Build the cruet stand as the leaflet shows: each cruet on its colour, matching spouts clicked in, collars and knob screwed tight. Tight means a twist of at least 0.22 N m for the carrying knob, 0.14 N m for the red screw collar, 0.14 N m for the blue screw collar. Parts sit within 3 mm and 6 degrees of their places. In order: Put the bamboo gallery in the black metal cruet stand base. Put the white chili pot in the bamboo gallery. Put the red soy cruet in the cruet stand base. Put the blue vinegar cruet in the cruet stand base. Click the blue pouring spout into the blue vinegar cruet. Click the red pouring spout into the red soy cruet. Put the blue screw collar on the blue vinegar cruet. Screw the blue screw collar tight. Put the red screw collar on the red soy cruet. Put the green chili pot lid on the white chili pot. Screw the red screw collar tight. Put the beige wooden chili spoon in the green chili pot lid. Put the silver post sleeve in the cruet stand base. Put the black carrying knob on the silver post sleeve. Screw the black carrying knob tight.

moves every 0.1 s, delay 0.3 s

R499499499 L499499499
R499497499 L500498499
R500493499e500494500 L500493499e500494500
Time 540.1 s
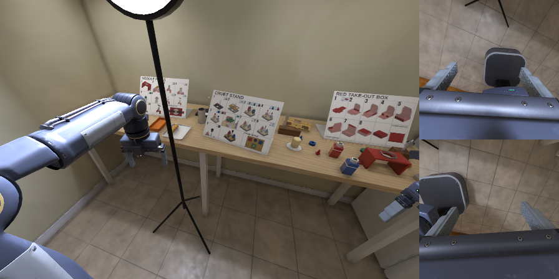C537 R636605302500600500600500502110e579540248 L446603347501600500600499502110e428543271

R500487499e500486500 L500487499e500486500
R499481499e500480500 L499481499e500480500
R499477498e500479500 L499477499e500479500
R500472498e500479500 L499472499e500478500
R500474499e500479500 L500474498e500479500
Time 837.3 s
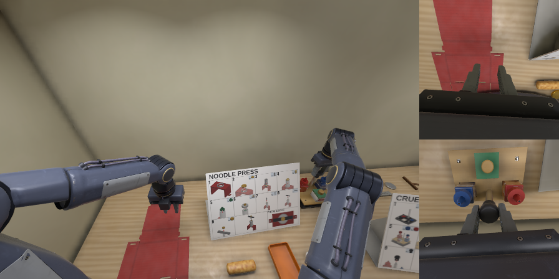C537 R639652379500600500400500495032e596584313 L466642325501600500600499502030e428542269

hold
R499499498500500499500
hold
hold
hold
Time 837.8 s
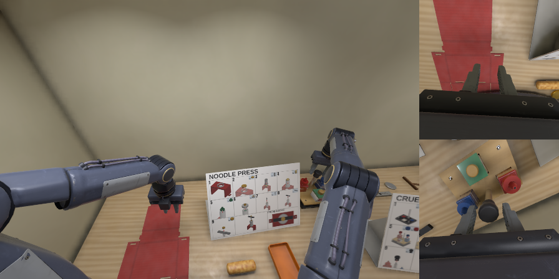C537 R639652379500600500405500532046e595584314 L466642325501600500600499502030e428542269

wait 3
R500500498
hold
R499499499
hold
R499499499500497500500
R499499499500478500500
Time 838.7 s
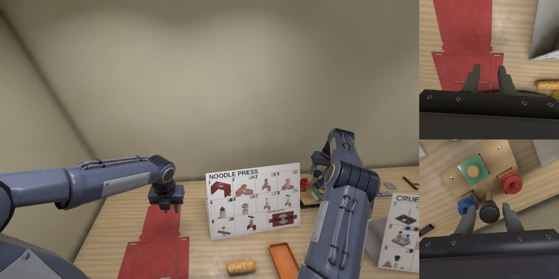C537 R639652379500600500405500532046e595583314 L466642325501600500600499502030e428542269

R499499499500458500500
R499498499500449500500
R499498498500447500500
R499499499500448500500
R499499499500447500500
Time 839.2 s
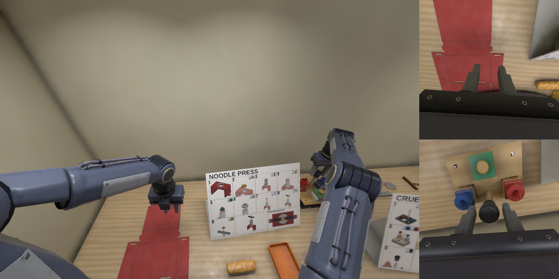C537 R639652379500600500401500490046e596584314 L466642325501600500600499502030e428542269

R499499499500448501500
R499499499500447501500
R499500499500446500500
R499499498500448500500
R499498498500447500500
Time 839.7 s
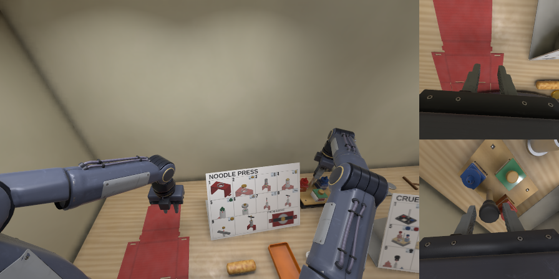C537 R639652379500600500454500411046e598584312 L466642325501600500600499502030e428542269

R499498499500447500500
R498499499500448500500e506503497
R499499499500447500500
R500499499500447500500
R499499499500447500500
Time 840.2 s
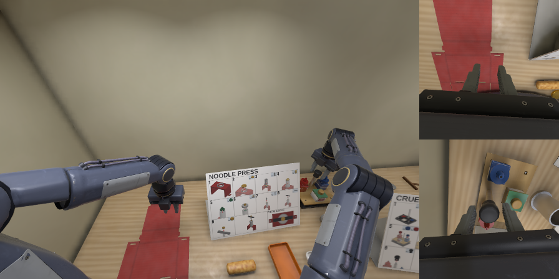C537 R639652379500600500549500413046e600585311 L466642325501600500600499502030e428542269

R499499499500448500500
R499499498500447500500
R499499498500447500500
R499498499501448500500
R498499499501448500500
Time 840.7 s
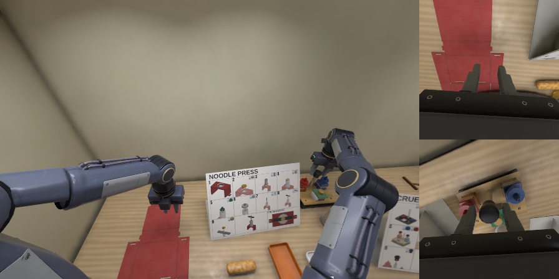C537 R639652379500600500600500495046e603586310 L466642325501600500600499502030e428542269

R499499499500447500500
R499499499500448499500
R499499499500447500500
R499498498500447500500
R499499499500447500500
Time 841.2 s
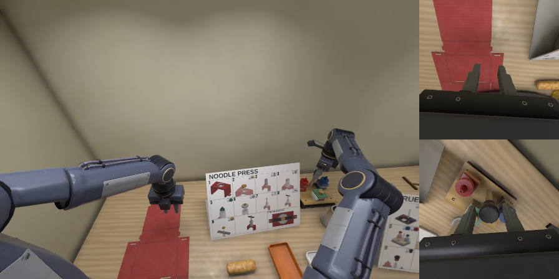C537 R639652379500600500559500580046e604586309 L466642325501600500600499502030e428542269

R499499499500448500500
R499499499500446500500
R499499499501447500500
R499499499501451500500
R499498499500469500500
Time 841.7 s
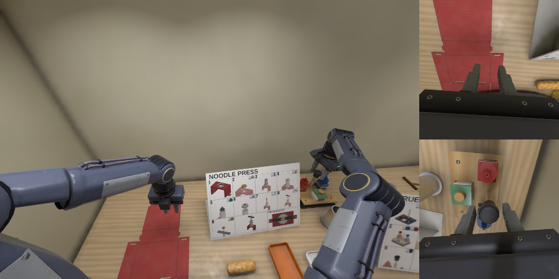C537 R638652379500600500465500594046e606587308 L466642325501600500600499502030e428542269

R499498499500490500500
R499499499
R499499498500500500460
R499499498500500500460
R499499499500500499460
